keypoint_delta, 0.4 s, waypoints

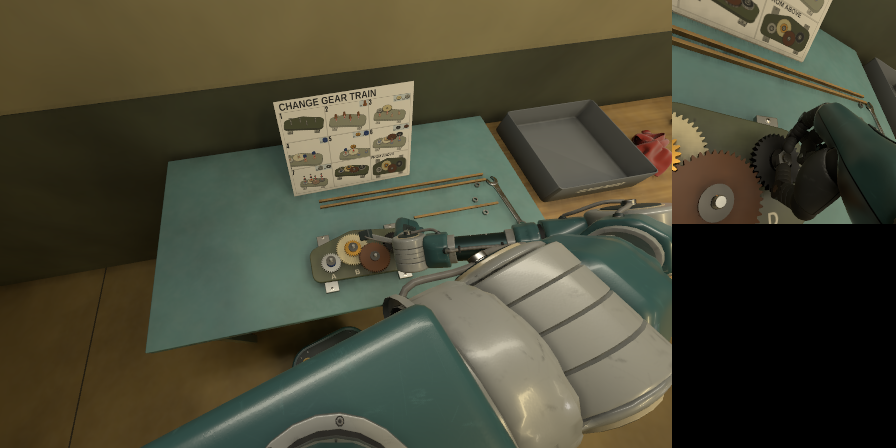R 173 705 292, -1 100 0, 32 0 95, 4, tips 16 34 107, 18 61 108, 7 44 68, -9 40 60, -21 40 55. Base. Camera 1615, 0 90 45, 100 0 0

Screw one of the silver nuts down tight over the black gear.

R500502500496499508504499494t506527480i507472478m500500497r500501497l500501498 B500500500
